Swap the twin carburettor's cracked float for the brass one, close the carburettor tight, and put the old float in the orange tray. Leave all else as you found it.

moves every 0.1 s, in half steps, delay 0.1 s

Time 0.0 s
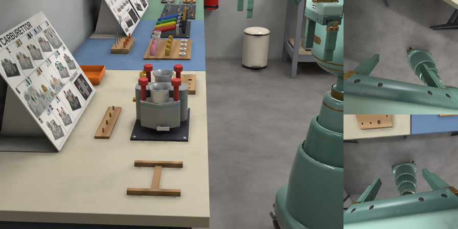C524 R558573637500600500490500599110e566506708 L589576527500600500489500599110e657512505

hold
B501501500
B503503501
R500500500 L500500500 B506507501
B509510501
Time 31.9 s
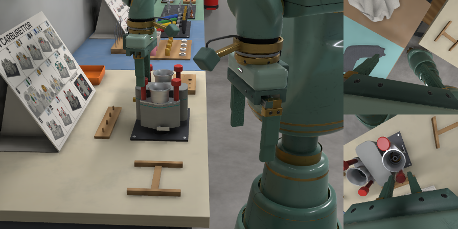C524 R478594521500600499459499409035e482539594 L528576407500600500477500597110e598512392

R502500499502596499500
R502500499501596502500
R500500500501596502500
R500498500500598500500
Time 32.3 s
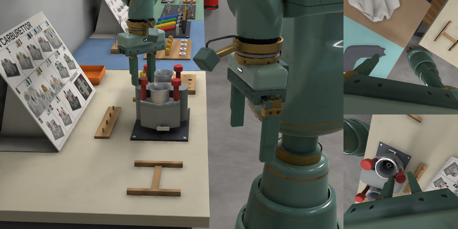C524 R478594521500600500408500460035e483544593 L528576407500600500477500597110e598512392

R500500500500598500500
R500500500500594500500e509534496
R501500502500576500500
R503500500500554500500
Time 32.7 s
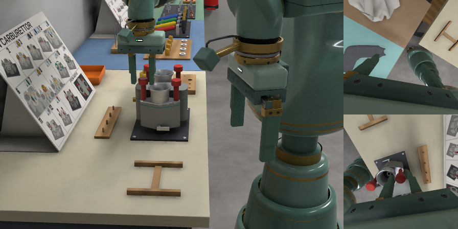C524 R478594521500600500404500530035e485551593 L528576407500600500477500597110e598512392

R502500499500528500500
R500500500
hold
R501500502500500500493
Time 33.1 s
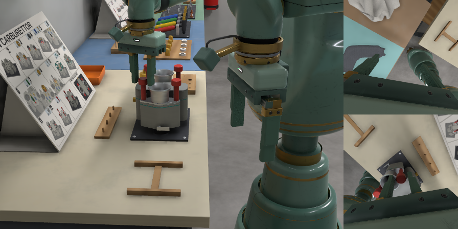C524 R478594521500600500412500547035e485552592 L528576407500600500477500597110e598512392

hold
R501498502500500500493
hold
R500498500500500500493
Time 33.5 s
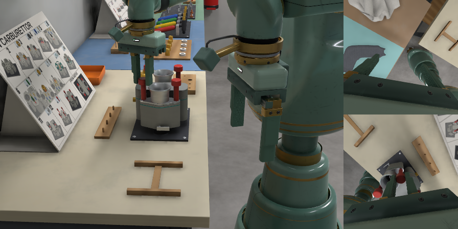C524 R478594522500600500412500547024e485552593 L528576407500600500477500597110e598512392

hold
hold
hold
R500498500500478500500
R500498500500450500500
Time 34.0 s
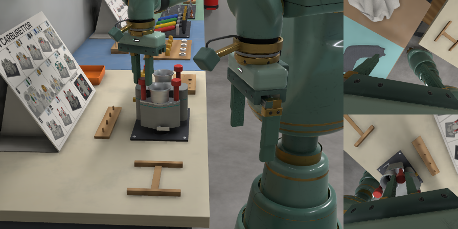C524 R478594522500600500409500541023e485551593 L528576407500600500477500597110e598512392

R501498502500424500500
R501498502500404500500
R501498502500394500500
R500498500501392502500
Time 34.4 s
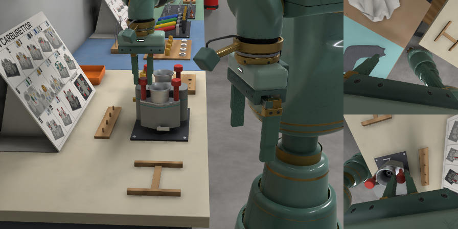C524 R479594521500600500403500475023e483545594 L528576407500600500477500597110e598512392

R501498502501394502500
R501498502500394500500
R500498500500392500500
R498496501500392500500
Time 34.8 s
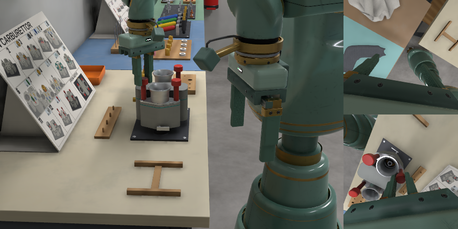C524 R479594521500600500443500418023e482538594 L528576407500600500477500597110e598512392

R498496501498394501500
R500498500500394503500
R500496500500392503500
R500496500498392501500
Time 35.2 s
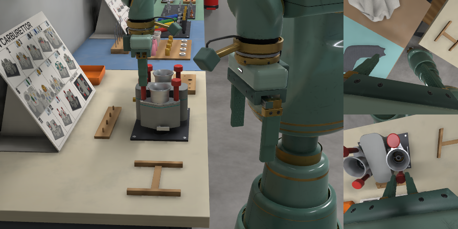C524 R479594521500600500520500402023e481532594 L528576407500600500477500597110e598512392

R500496500500392500500
R500496500500392500500
R500496500500394500500e500482497
R500496500500394500500
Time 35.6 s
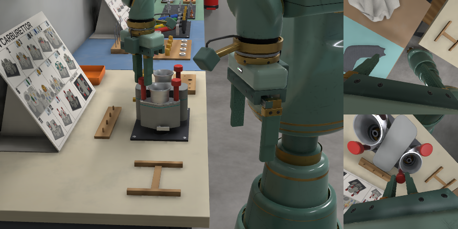C524 R479594522500600500590500457023e481527593 L528576407500600500477500597110e598512392

R500496500500392500500
R500496500500392500500
R500496500500392500500
R502496499500392500500
